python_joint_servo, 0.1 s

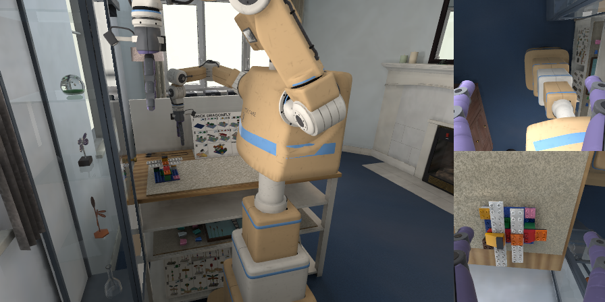R joints 124 73 -126 110 -84 7 31, 306 -478 236, -1 -1 -100, -6 100 -1, 126, tips 0 -74 146, 0 74 147. L joints 154 -5 -144 64 -85 77 -140, 397 182 546, 4 0 -100, 0 -100 0, 126, tips 0 75 146, 0 -74 147. Torso joints 583. Base. Camera 370 802 641, -22 -91 -35, -97 24 -1
right.servo_j([2.159, 1.277, -2.191, 1.921, -1.469, 0.126, 0.535])
right.gripper.move(0.126)
right.move_thumb(0.000, -0.074, 0.146)
right.move_index(0.000, 0.074, 0.147)
left.servo_j([2.685, -0.085, -2.515, 1.125, -1.475, 1.343, -2.449])
left.gripper.move(0.126)
left.move_thumb(0.000, 0.075, 0.146)
left.move_index(0.000, -0.074, 0.147)
torso.move(0.583)
base.move(0.000, 0.000, 0.000)

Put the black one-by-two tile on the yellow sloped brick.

finish()
